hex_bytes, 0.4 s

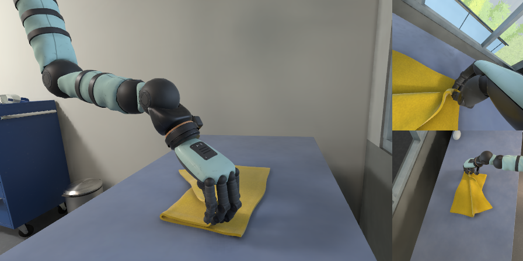R 27 223 361, 0 100 0, 77 0 -64, 2, tips 14 40 122, 21 57 125, 5 58 125, -11 53 122, -30 54 110. Base. Camera 993, -1 19 98, 100 7 0

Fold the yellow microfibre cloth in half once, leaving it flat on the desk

7FD8657E6800800800DD47F072D84381388982880085B81D7F48747FF7EF861800800800800
